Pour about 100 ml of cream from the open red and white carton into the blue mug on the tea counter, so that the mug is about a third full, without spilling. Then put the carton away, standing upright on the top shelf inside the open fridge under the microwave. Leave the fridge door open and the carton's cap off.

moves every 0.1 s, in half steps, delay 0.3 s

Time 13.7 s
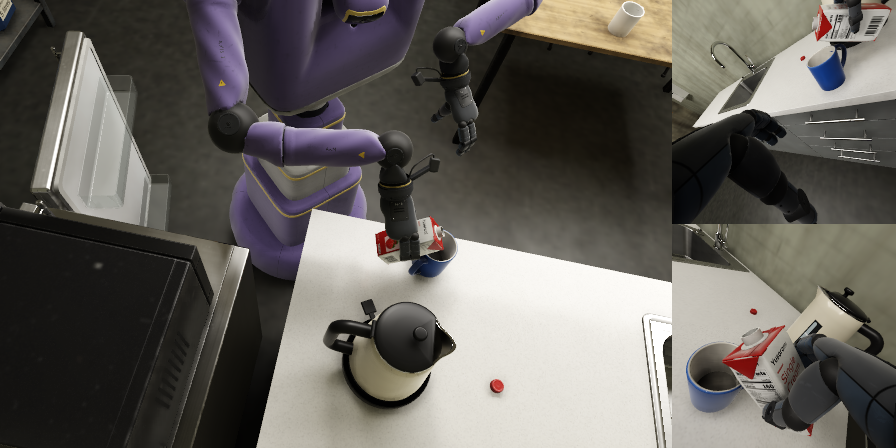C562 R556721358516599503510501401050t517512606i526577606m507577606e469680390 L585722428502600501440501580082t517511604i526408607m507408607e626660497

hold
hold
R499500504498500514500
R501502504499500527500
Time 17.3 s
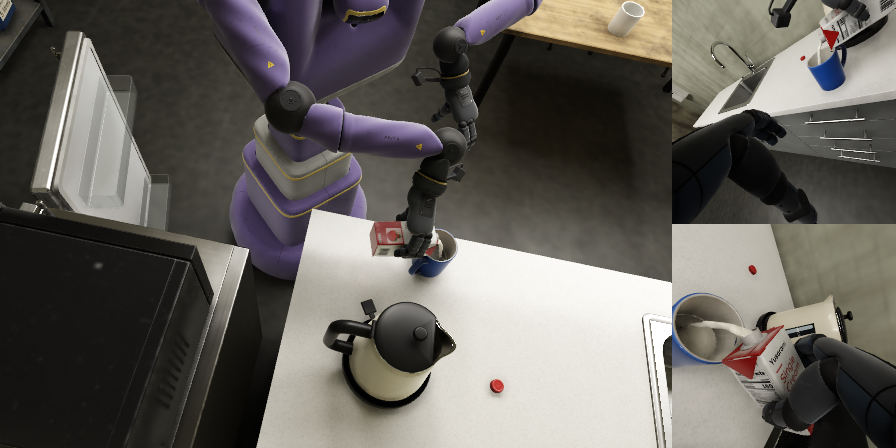C562 R552718359456590497510502400050t517512606i526577606m507577606e494670395 L585722428502600501440501580082t517511604i526408607m507408607e626660497

R507506504504500464500
R505504504503500466500
R501500502502500480500
R499498502500500492500
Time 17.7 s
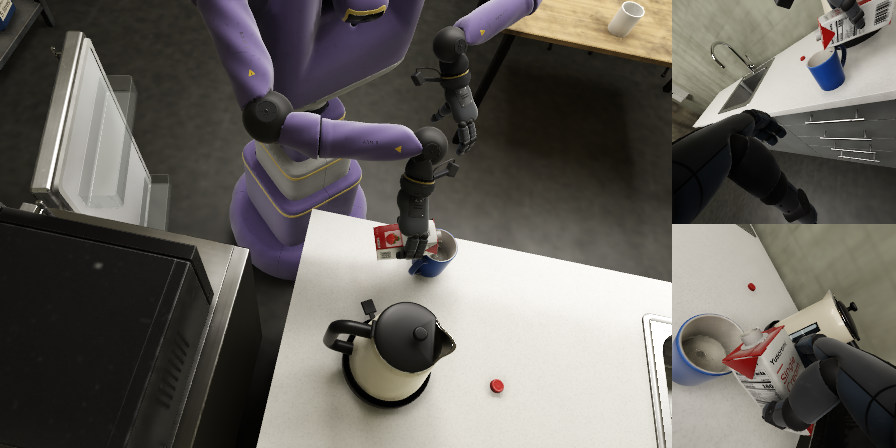C562 R554720359480598500510502401050t517512606i526577606m507577606e484673392 L585722428502600501440501580082t517511604i526408607m507408607e626659497

R499496502
hold
hold
hold
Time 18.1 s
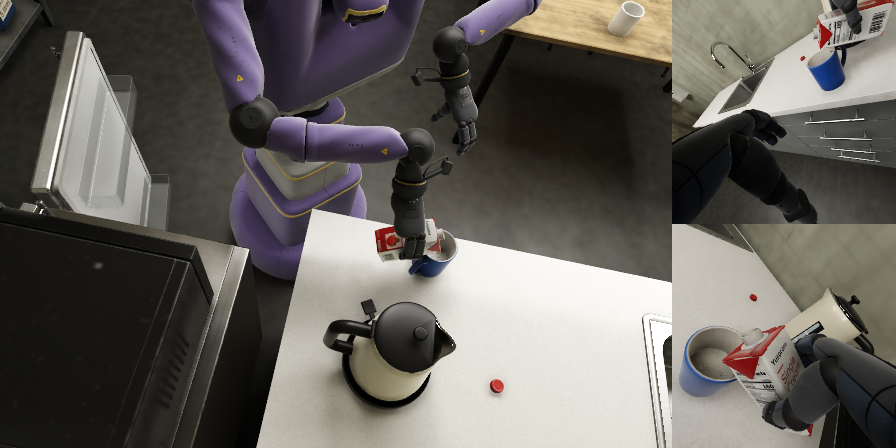C562 R555721359494600501510502401050t517512606i526577606m507577606e478676391 L585722428502600501440501580082t517511604i526408607m507408607e626659497

R498496501
hold
hold
hold
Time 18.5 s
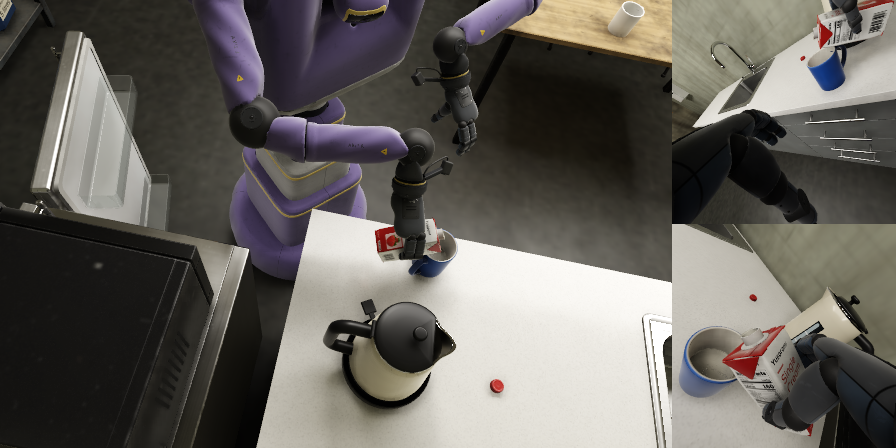C562 R555721359494600501510502401050t517512606i526577606m507577606e478676391 L585722428502600501440501580082t517511604i526408607m507408607e626659497

hold
hold
E495498
E474492
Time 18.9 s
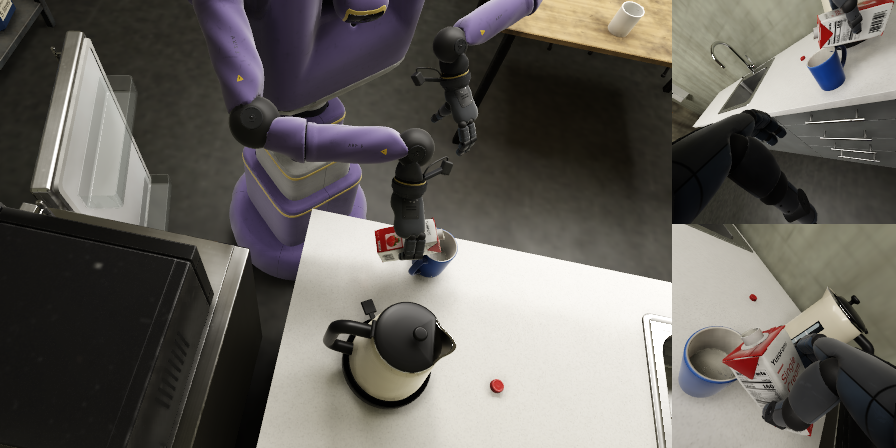C562 R555721359494600501510502401050t517512606i526577606m507577606e478676391 L585722428502600501440501580082t517511604i526408607m507408607e626659497

E443482
E410472
E389466
E384464
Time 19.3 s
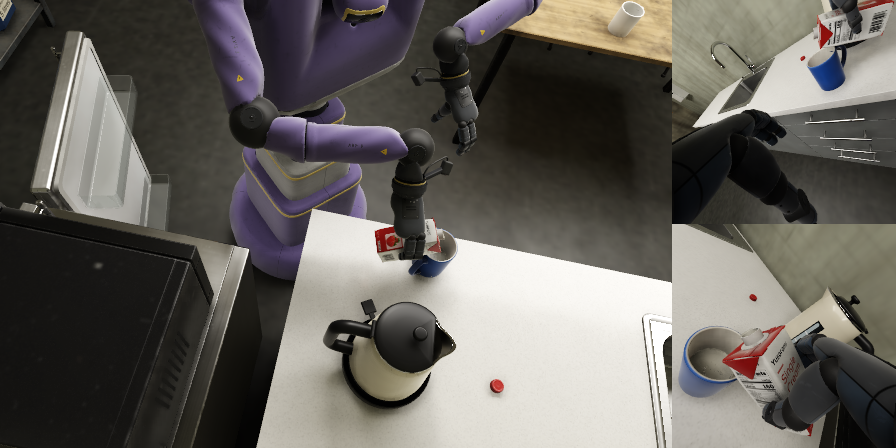C562 R555721359494600501510502401050t517512606i526577606m507577606e478676391 L585722428502600501440501580082t517511604i526408607m507408607e626659497

E398469
E429478
hold
hold
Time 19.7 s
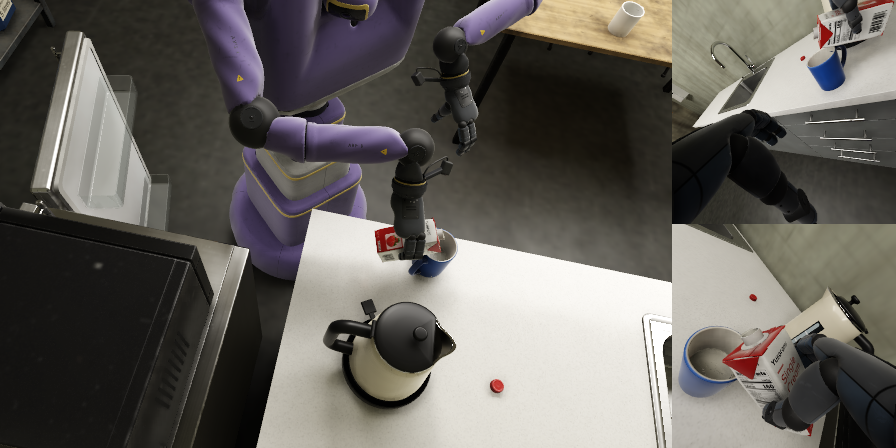C562 R555721359494600501510502401050t517512606i526577606m507577606e478676391 L585722428502600501440501580082t517511604i526408607m507408607e626659497

hold
hold
hold
hold
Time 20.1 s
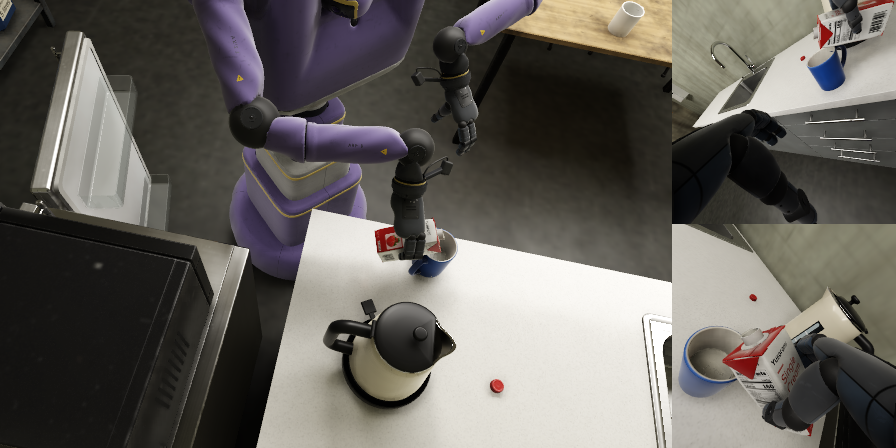C562 R555721359494600501510502401050t517512606i526577606m507577606e478676391 L585722428502600501440501580082t517511604i526408607m507408607e626659497

hold
R495494504500500491500
R494490505502500479500
R490490507503500472500e455510492
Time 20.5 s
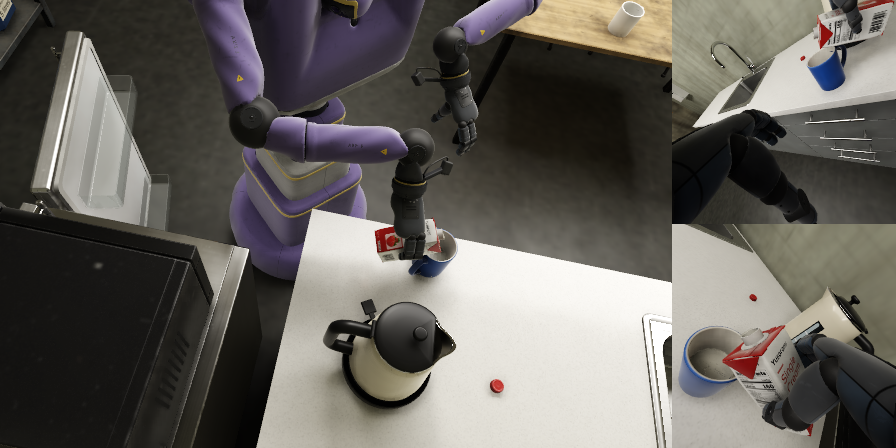C562 R555721359494600501510502401050t517512606i526577606m507577606e478676391 L585722428502600501440501580082t517511604i526408607m507408607e626659497

R490490507503500468500
R490486507503500463500
R487484506502500462500
R485480505502500462500
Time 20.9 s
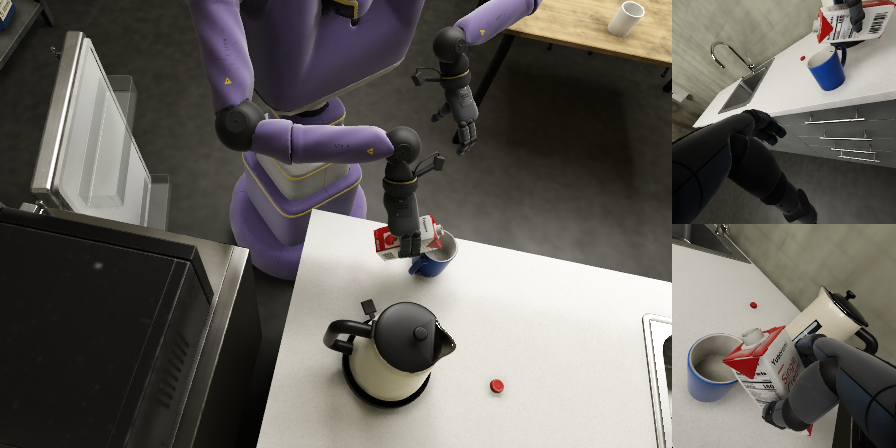C562 R555720360509600503511502401050t517512606i526577606m507577606e472678390 L585722428502600501440501580082t517511604i526408607m507408607e626659497

R482476504503500463500
R479472503503500463500
R475470503503500463500e436504505
R461474506503500463500
